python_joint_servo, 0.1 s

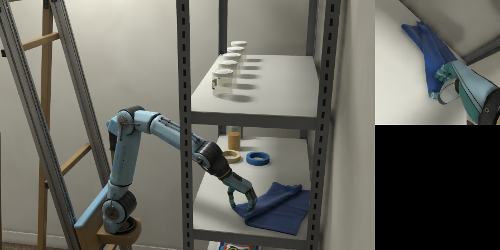R joints 8 8 -19 96 29 45 -44, 823 -239 965, 3 0 -100, 100 5 3, 39, tips 15 19 124, 21 73 125, 4 74 125, -13 74 122, -28 76 109. Torso joints 344. Camera 941 -1700 1815, -20 92 -34, 98 20 -2
arm.servo_j([0.139, 0.146, -0.336, 1.668, 0.512, 0.787, -0.771])
arm.gripper.move(0.039)
arm.move_thumb(0.015, 0.019, 0.124)
arm.move_index(0.021, 0.073, 0.125)
arm.move_middle(0.004, 0.074, 0.125)
arm.move_ring(-0.013, 0.074, 0.122)
arm.move_little(-0.028, 0.076, 0.109)
torso.move(0.344)

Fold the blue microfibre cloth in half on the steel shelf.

arm.servo_j([0.139, 0.157, -0.334, 1.661, 0.517, 0.783, -0.772])
arm.gripper.move(0.032)
arm.move_thumb(0.015, 0.024, 0.124)
arm.move_index(0.021, 0.070, 0.125)
arm.move_middle(0.004, 0.069, 0.125)
arm.move_ring(-0.013, 0.069, 0.122)
arm.move_little(-0.028, 0.071, 0.109)
